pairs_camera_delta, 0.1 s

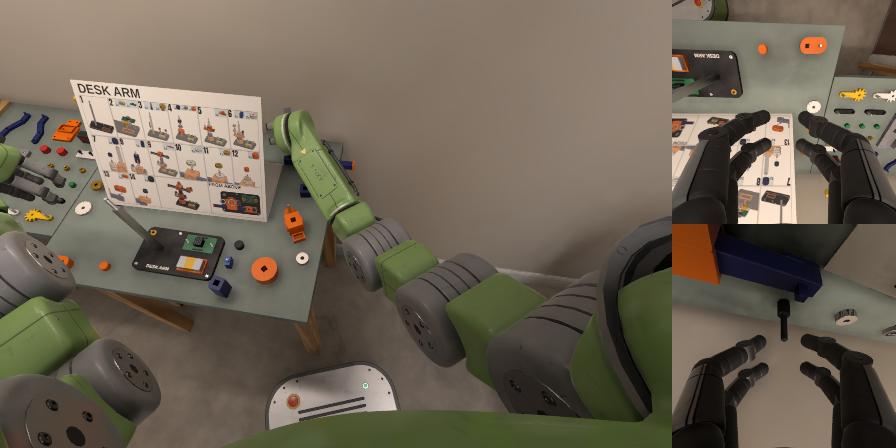R -129 -259 897, -19 -29 94, -97 22 -13, 38, tips 18 -27 146, 18 27 147, -18 27 147, -18 -27 147. L -579 -68 643, 2 34 94, -99 -14 7, 30, tips 18 23 147, 18 -23 146, -18 -22 146, -18 23 147. Base. Camera 725, 0 -49 -87

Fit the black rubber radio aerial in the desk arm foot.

R: position x=-1 y=+8 z=+14 grip=+1 thumb thumb_x=+0 thumb_y=-1 thumb_z=+0 index index_x=+0 index_y=+0 index_z=+0 middle middle_x=+0 middle_y=+0 middle_z=+0 ring ring_x=+0 ring_y=+0 ring_z=+0 | L: position x=+0 y=+0 z=+0 grip=+1 thumb thumb_x=+0 thumb_y=+0 thumb_z=+0 index index_x=+0 index_y=-1 index_z=+0 middle middle_x=+0 middle_y=+0 middle_z=+0 ring ring_x=+0 ring_y=+0 ring_z=+0 | base forward=+0 left=+0 turn_left=+0.0
